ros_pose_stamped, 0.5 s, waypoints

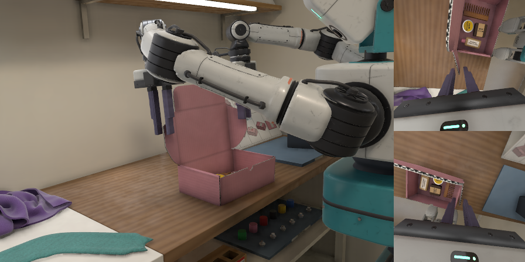R 485 -120 199, -8 1 -100, 9 -100 -1, 23. L 542 172 195, -8 0 -100, -96 -25 8, 27. Base. Camera -168 806 380, 67 -72 -20, -74 -67 -4
right_pose: {position: {x: 0.4845, y: -0.1196, z: 0.1994}, orientation: {x: -0.998, y: -0.044, z: 0.042, w: 0.005}}
right_gripper: {position: 0.0228}
left_pose: {position: {x: 0.5421, y: 0.1721, z: 0.1952}, orientation: {x: 0.791, y: -0.611, z: -0.035, w: 0.024}}
left_gripper: {position: 0.0266}
base: {forward: 0.0000, left: 0.0000, turn_left: 0.000}

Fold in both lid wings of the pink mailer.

right_pose: {position: {x: 0.4845, y: -0.1196, z: 0.1995}, orientation: {x: -0.998, y: -0.044, z: 0.042, w: 0.005}}
right_gripper: {position: 0.0000}
left_pose: {position: {x: 0.5421, y: 0.1721, z: 0.1954}, orientation: {x: 0.791, y: -0.611, z: -0.035, w: 0.023}}
left_gripper: {position: 0.0000}
base: {forward: 0.0001, left: 0.0000, turn_left: 0.000}
